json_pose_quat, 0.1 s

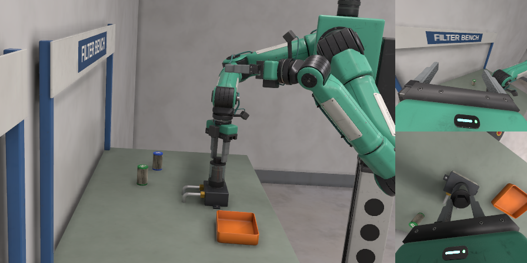R 421 194 980, 0 0 -100, -81 59 0, 43. L 341 459 1317, 95 -29 -8, -30 -95 -9, 110. Camera 152 1788 1468, 21 -95 -24, -97 -23 7
{"right": {"position": [0.421, 0.194, 0.980], "rotation": [0.002, -0.453, 0.892, -0.002], "gripper": 0.043}, "left": {"position": [0.341, 0.459, 1.317], "rotation": [0.069, 0.721, -0.143, 0.675], "gripper": 0.110}}

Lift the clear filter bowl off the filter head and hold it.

{"right": {"position": [0.421, 0.195, 0.980], "rotation": [0.001, -0.241, 0.971, 0.000]}, "left": {"rotation": [0.069, 0.720, -0.143, 0.675]}}
